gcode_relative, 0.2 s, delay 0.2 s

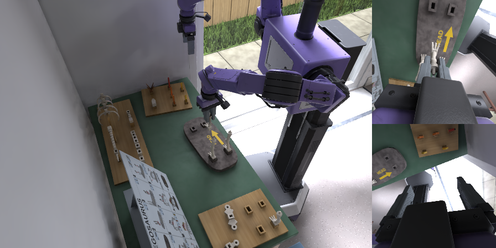R 429 -290 1114, 0 0 -100, 0 -100 0, 94. L 422 50 972, -1 1 -100, -96 -27 0, 17. Base. Camera 661 829 1822, -12 -67 -74, -98 22 -4

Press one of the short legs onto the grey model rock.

T2 G91 G1 X12.5 Y-26.4 Z-11.3 A0.0 B0.0 C0.0 S0.0
